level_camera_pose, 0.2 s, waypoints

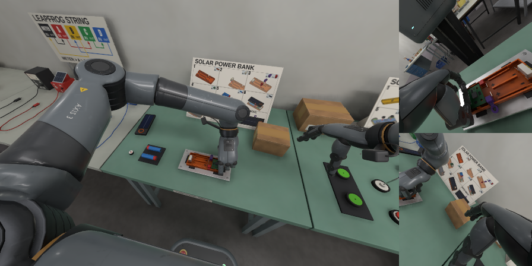R 346 351 241, 0 100 0, -13 0 99, 96, tips 17 -13 122, 29 106 123, 6 107 125, -18 107 121. L 95 503 288, 10 99 6, 6 -6 100, 15, tips 17 -25 108, 26 -67 109, 6 -45 64, -14 -43 56. Base. Camera 533, 0 74 68, 100 0 0
R586588310500600500487500599096t500500500i500500500m500500500r500500500 L524626322510599506506494600015t500500500i500500500m500500500r500500500 B500500500

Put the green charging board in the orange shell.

L524626322511599506507493600000t501493497i499507497r500501501
